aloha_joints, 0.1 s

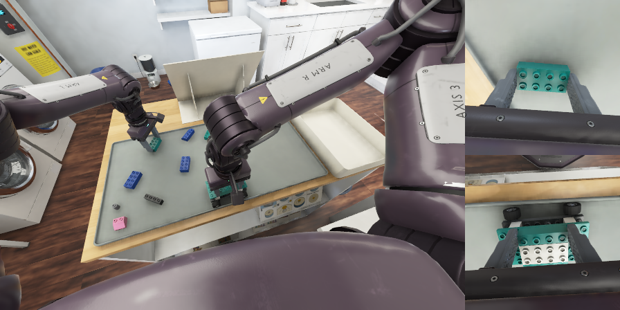R joints 118 22 -109 129 -68 15 8, 322 -45 85, 0 0 -100, -13 99 0, 62. L joints 103 21 -127 60 -68 26 18, 622 227 28, 0 0 -100, -93 36 0, 62. Torso joints 688. Base. Head -12 54. Camera 126 -15 539, 57 -12 -81, -21 -98 0
[1.804, 0.370, -2.214, 1.040, -1.179, 0.458, 0.321, 0.57, 2.056, 0.378, -1.898, 2.248, -1.181, 0.260, 0.147, 0.57, 0.688, 0.000, 0.000, 0.000, -0.212, 0.942]

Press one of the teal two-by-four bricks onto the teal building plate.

[1.803, 0.368, -2.215, 1.036, -1.179, 0.461, 0.319, 0.48, 2.048, 0.376, -1.908, 2.243, -1.176, 0.248, 0.142, 0.48, 0.687, 0.000, 0.000, 0.000, -0.212, 0.942]
